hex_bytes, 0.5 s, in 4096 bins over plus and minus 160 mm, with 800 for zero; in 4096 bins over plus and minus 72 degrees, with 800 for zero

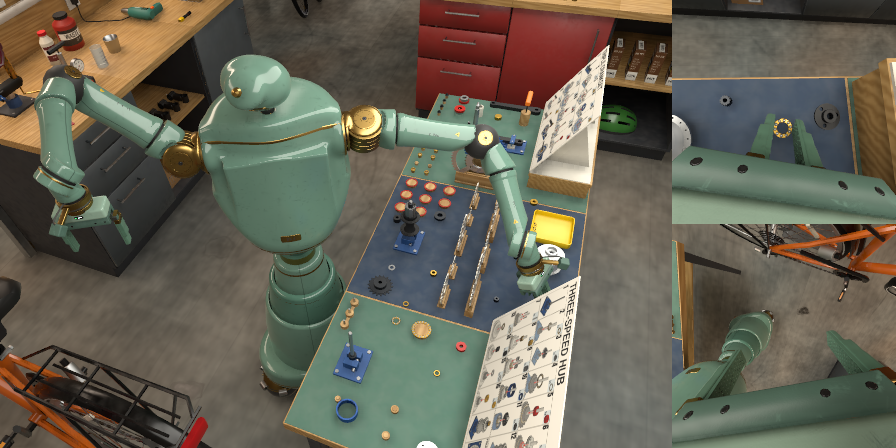R -613 872 790, 0 100 0, -99 0 -13, 110. L 491 1249 823, 40 87 -30, -60 0 -80, 25. Base. Camera 2143, -6 73 68, 100 8 0

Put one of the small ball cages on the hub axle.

800800800800800800000823850740800800800D64800800800
